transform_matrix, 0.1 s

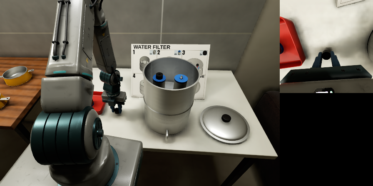R 434 69 30, 0 0 -100, 0 -100 0, 28. Base. Camera -96 -194 679, 71 18 -68, 21 -98 -4
matrix: 1.000 -0.002 0.002 0.434 -0.002 -1.000 0.000 0.069 0.002 0.000 -1.000 0.030; gripper: 0.028
base: 0.000 0.000 0.000

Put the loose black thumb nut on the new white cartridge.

matrix: 1.000 -0.002 0.001 0.434 -0.002 -1.000 0.000 0.069 0.001 0.000 -1.000 0.056; gripper: 0.021
